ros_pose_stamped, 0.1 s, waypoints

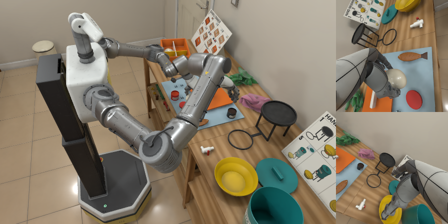R 553 -333 1241, 0 0 -100, 100 0 0, 104, tips 9 -10 133, 25 112 135, 7 113 135, -11 113 131. L 570 -38 984, 2 24 -97, -66 73 17, 36, tips 12 -13 134, 17 -82 135, 7 -48 68, -11 -47 60. Base. Camera 144 -972 1919, 20 66 -72, 96 -28 0
right_pose: {position: {x: 0.5533, y: -0.3326, z: 1.2405}, orientation: {x: -0.707, y: -0.707, z: 0.000, w: 0.001}}
right_gripper: {position: 0.1037}
right_thumb: {thumb_x: 0.0088, thumb_y: -0.0099, thumb_z: 0.1331}
right_index: {index_x: 0.0249, index_y: 0.1122, index_z: 0.1349}
right_middle: {middle_x: 0.0065, middle_y: 0.1127, middle_z: 0.1353}
right_ring: {ring_x: -0.0114, ring_y: 0.1131, ring_z: 0.1313}
left_pose: {position: {x: 0.5701, y: -0.0381, z: 0.9837}, orientation: {x: -0.351, y: 0.928, z: 0.110, w: 0.054}}
left_gripper: {position: 0.0362}
left_thumb: {thumb_x: 0.0124, thumb_y: -0.0126, thumb_z: 0.1339}
left_index: {index_x: 0.0166, index_y: -0.0817, index_z: 0.1355}
left_middle: {middle_x: 0.0069, middle_y: -0.0482, middle_z: 0.0680}
left_ring: {ring_x: -0.0108, ring_y: -0.0466, ring_z: 0.0600}
base: {forward: 0.0000, left: 0.0000, turn_left: 0.000}

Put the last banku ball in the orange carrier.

right_pose: {position: {x: 0.5534, y: -0.3321, z: 1.2407}, orientation: {x: -0.707, y: -0.707, z: 0.001, w: 0.000}}
left_pose: {position: {x: 0.5817, y: 0.0879, z: 0.9942}, orientation: {x: -0.357, y: 0.926, z: 0.111, w: 0.050}}
left_gripper: {position: 0.0211}
left_thumb: {thumb_x: 0.0132, thumb_y: -0.0269, thumb_z: 0.1329}
left_index: {index_x: 0.0177, index_y: -0.0686, index_z: 0.1334}
left_middle: {middle_x: 0.0069, middle_y: -0.0480, middle_z: 0.0682}
left_ring: {ring_x: -0.0108, ring_y: -0.0465, ring_z: 0.0601}
